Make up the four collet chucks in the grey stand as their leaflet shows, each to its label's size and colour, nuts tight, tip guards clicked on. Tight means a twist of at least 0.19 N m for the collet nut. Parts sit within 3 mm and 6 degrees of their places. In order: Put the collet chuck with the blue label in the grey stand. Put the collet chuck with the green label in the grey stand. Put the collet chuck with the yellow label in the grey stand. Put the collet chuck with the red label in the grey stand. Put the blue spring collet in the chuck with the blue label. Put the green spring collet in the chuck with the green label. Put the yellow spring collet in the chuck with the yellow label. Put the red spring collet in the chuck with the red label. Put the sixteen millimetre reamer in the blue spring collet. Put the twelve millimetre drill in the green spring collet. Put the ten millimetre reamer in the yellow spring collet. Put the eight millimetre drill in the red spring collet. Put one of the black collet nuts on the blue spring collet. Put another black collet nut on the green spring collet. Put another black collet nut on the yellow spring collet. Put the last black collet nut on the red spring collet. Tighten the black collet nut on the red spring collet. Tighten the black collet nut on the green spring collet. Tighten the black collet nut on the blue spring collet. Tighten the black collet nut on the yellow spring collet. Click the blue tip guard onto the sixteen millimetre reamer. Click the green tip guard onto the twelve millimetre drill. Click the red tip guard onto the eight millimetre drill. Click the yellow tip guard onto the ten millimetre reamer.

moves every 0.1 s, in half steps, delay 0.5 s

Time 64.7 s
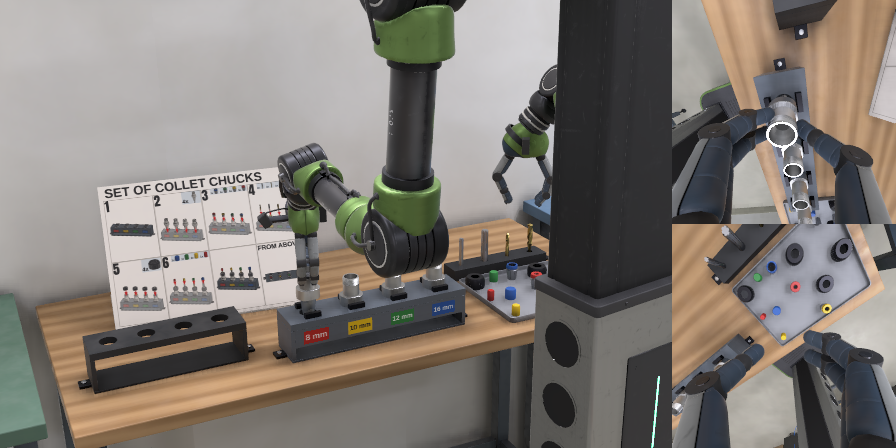C520 R591655711500600500599500483043t500469646i512529647m488529647e620621626 L482674664500600497488503599022t500520645i512482646m488480646e523621571

L500510498
L500512498
L502512498
L502512498
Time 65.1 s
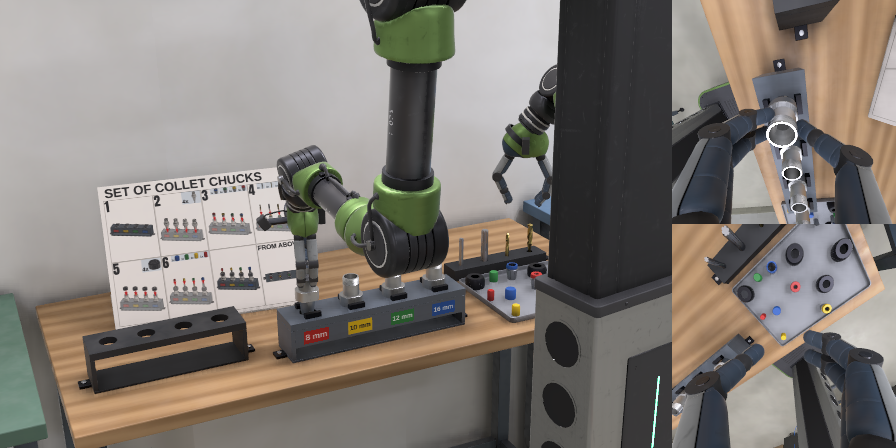C520 R591655711500600500599500483043t500469646i512529647m488529647e620621626 L482675664500600497486503599022t500520645i512482646m488480646e523621571

L502510498
L500510498
L500510498
L500510498
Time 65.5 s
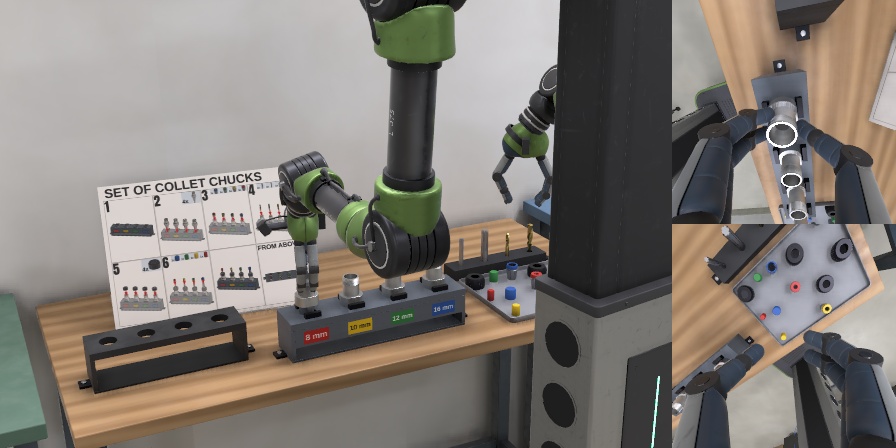C520 R591655711500600500599500483043t500469646i512529647m488529647e620621625 L482677664500600498484502599022t500520645i512482646m488480646e523621570

L500508500
hold
hold
Lt500483494m500516494
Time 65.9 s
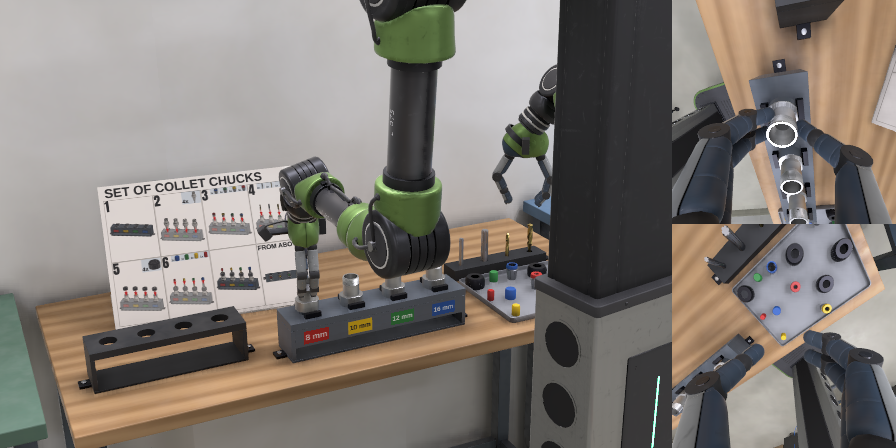C520 R591655711500600500599500483043t500469646i512529647m488529647e620621626 L482680664500600498484502599022t500520645i512482646m488480646e524621570

hold
hold
L500496498
hold
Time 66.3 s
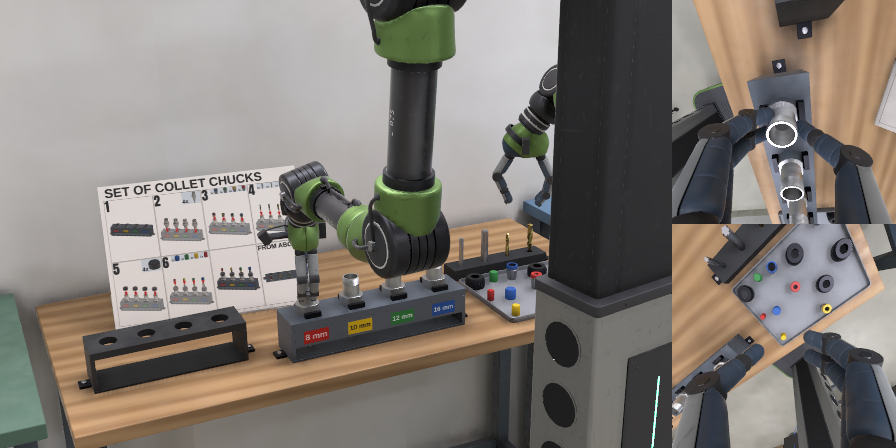C520 R592655711500600500599500483043t500469646i512529647m488529647e620621626 L482682664500600498484502599021t500520644i512482646m488480646e523621571

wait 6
L500500498t500488496i500511497m500511496
Lt500496499i500503499m500503499
L502502498t500501500i500499500m500499500
Lt500502500i500498500m500498500
Lt500504500i500497500m500497500
Lt500505500i500495500m500496500
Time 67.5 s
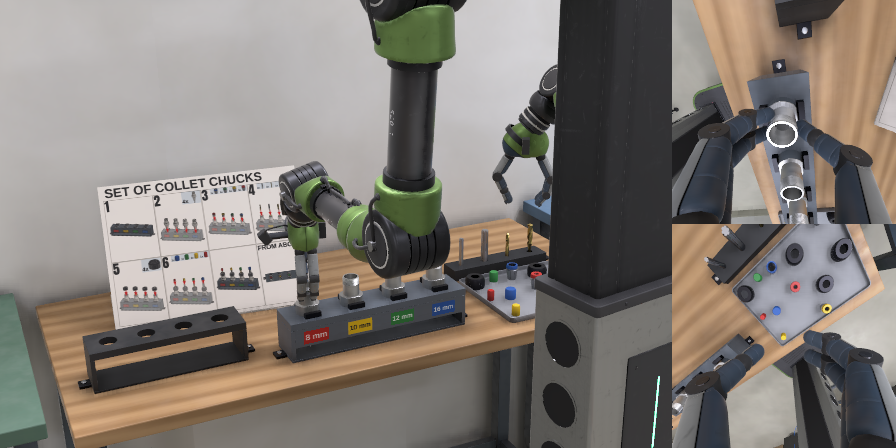C520 R592655711500600500599500483043t500469646i512529647m488529647e620621626 L482682664500600498484502599022t500520645i512482646m488480646e523621570

Lt500507500i500492499m500493500
Li500494500m500495500
L500498498
hold
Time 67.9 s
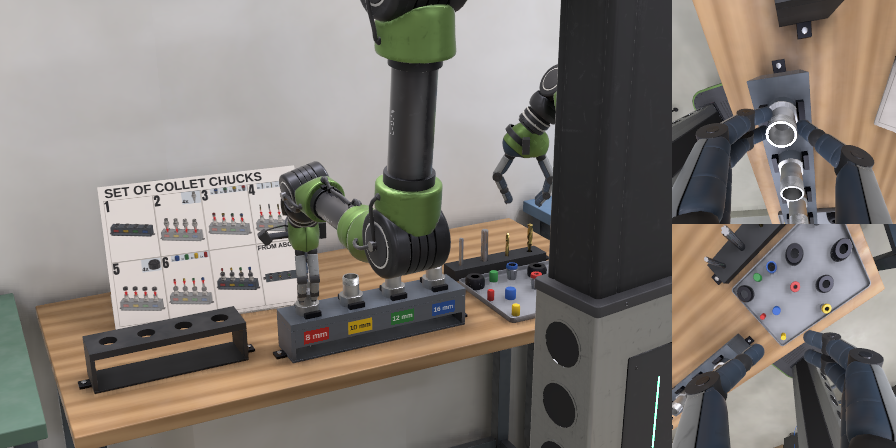C520 R592655711500600500599500483043t500469646i512529647m488529647e620621626 L482682664500600498484502599026t500522645i512479647m488478646e523621570

hold
hold
R500500504 L500490498
R503506524500504500500 L502468498
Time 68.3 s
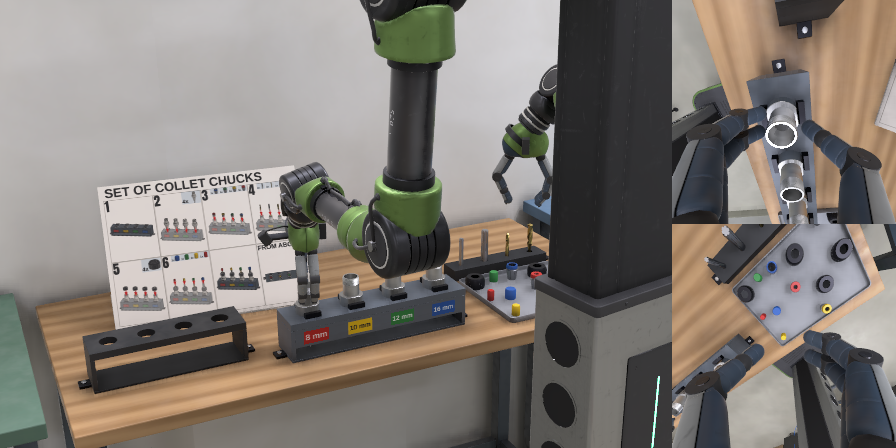C520 R592655711500600500599500483043t500469646i512529647m488529647e620621626 L482682664500600498484502599040t500529645i512472647m488472647e524621570

R503516548500510500500 L498442498
R504538574500520500500 L486418494
R502560588500526500500 L468404489
R502580590500530500500 L439406480
R504592586502532500500 L415416470502500498500
R504602574502534500500 L393434463
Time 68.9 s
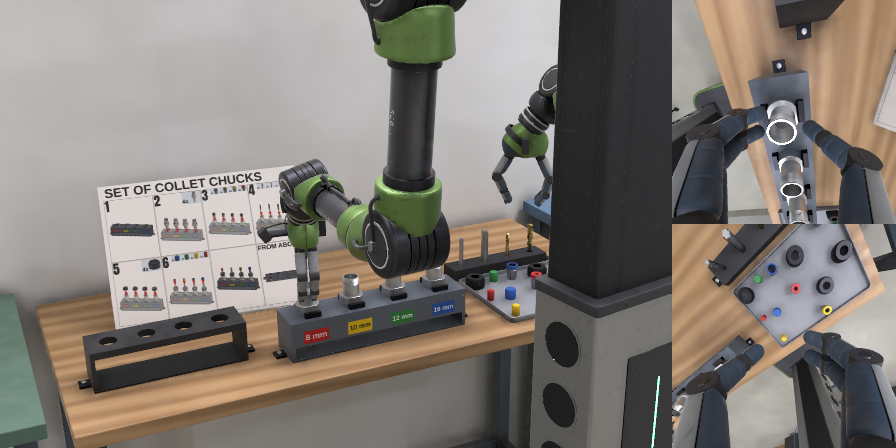C520 R592656713500600500598500482043t500469646i512529647m488529647e620621626 L482679664500600498484502599041t500529645i512472647m488471647e523621570

R504608564502534500500 L383448459
R503616548502536500500 L377460457
R501616536504534500500 L375468457
R501604520502528500500 L373476457500502502500
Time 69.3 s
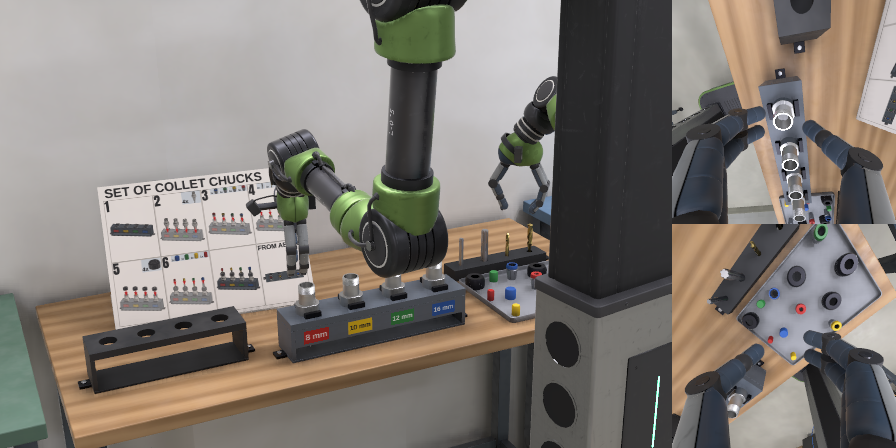C520 R592666727500600499595500469043t500469646i512529647m488529647e619620636 L476665662500600498484501599041t500529645i512472647m488471647e523621571

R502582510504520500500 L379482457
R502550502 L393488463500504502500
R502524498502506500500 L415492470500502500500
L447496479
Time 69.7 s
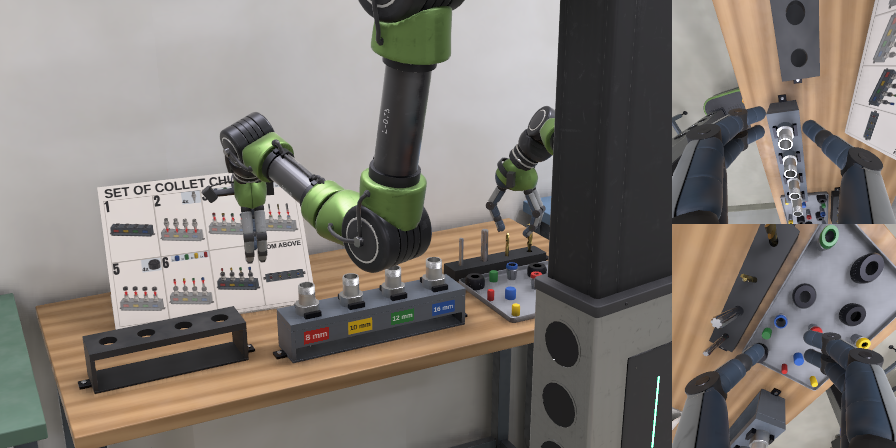C520 R592684738500600499587500451043t500469646i512529647m488529647e618619644 L457657656501600500484501599041t500529645i512472647m488471647e517620576

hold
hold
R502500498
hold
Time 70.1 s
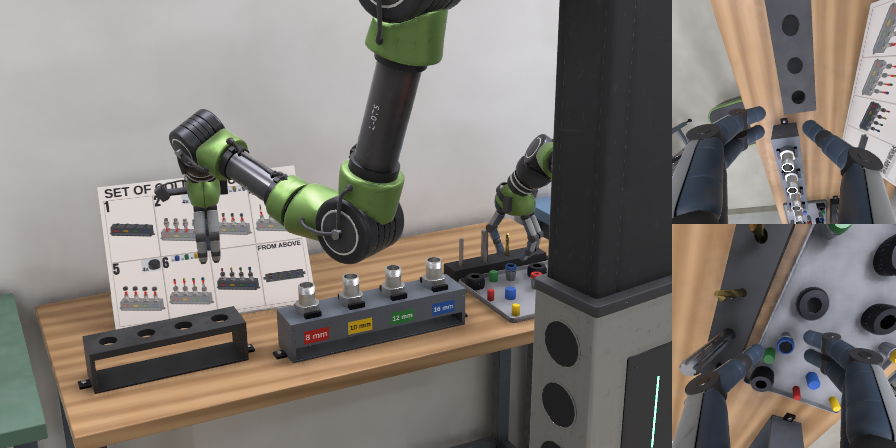C520 R592696740500600500581500442043t500469646i512529647m488529647e618618647 L438654650500600500485500599041t500529645i512472647m488471647e507618580

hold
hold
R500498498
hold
